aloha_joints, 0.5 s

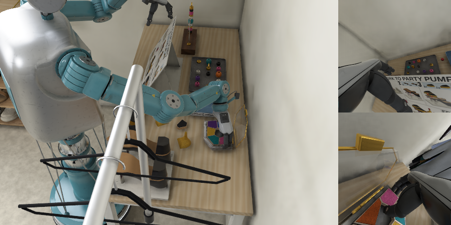R joints 59 33 -58 50 31 -101 127, 516 -455 34, 0 -1 -100, -42 -91 1, 46, tips 15 16 124, 21 77 126, 4 76 125. L joints 73 9 -43 100 29 -115 50, 532 60 345, 0 0 -100, -100 0 0, 96, tips 15 12 123, 21 -106 124, 4 -106 125. Torso joints 348. Base. Camera -145 -1023 1064, 39 58 -72, 83 -56 0
[1.283, 0.150, -0.752, 1.738, 0.514, -2.011, 0.868, 1.00, 0.015, 0.012, 0.123, 0.021, -0.106, 0.124, 0.004, -0.106, 0.125, 1.026, 0.571, -1.019, 0.874, 0.535, -1.757, 2.219, 0.48, 0.015, 0.016, 0.124, 0.021, 0.077, 0.126, 0.004, 0.076, 0.125, 0.348, 0.000, 0.000, 0.000]

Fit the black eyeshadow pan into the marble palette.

[1.282, 0.150, -0.752, 1.738, 0.514, -2.011, 0.868, 1.00, 0.015, 0.012, 0.123, 0.021, -0.106, 0.124, 0.004, -0.106, 0.125, 1.027, 0.628, -1.011, 1.023, 0.541, -1.830, 2.201, 0.49, 0.015, 0.015, 0.124, 0.021, 0.078, 0.126, 0.004, 0.077, 0.125, 0.348, 0.000, 0.000, 0.000]
